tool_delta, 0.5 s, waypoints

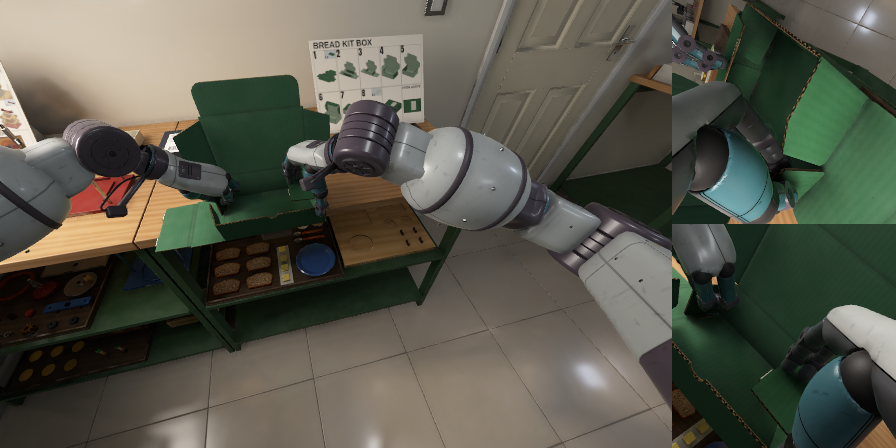R -68 380 458, -12 98 18, -59 -21 78, 92, tips 21 3 153, 30 114 154, 6 117 154. L -294 426 491, -13 85 51, -98 -6 -16, 0, tips 21 -49 152, 28 -66 153, 6 -67 153. Base. Camera 1321, 0 73 69, 100 0 0

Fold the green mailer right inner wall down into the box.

R499507512481502498488t501509500i500492500m500496500 L503500510500501500500t504476490i500516493m501507496 B500500500
